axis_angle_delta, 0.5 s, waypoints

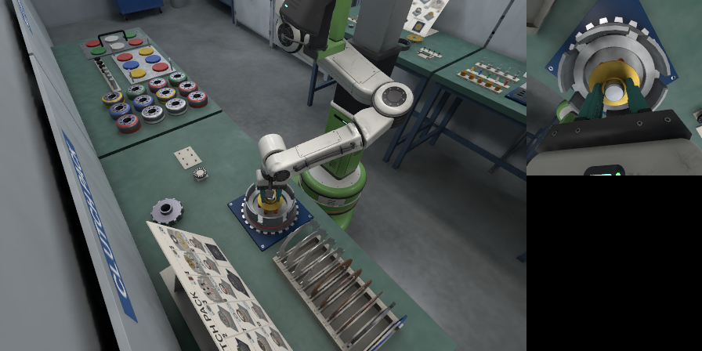R 584 218 951, 0 0 -100, 86 -50 0, 41. Base. Camera 943 669 1721, -39 -53 -75, -81 58 1

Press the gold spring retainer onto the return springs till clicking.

position: 0.0 0.0 -1.2; rotation: -0.93 0.16 0.33 0.1; gripper: 3.1
base: 0.0 0.0 0.0
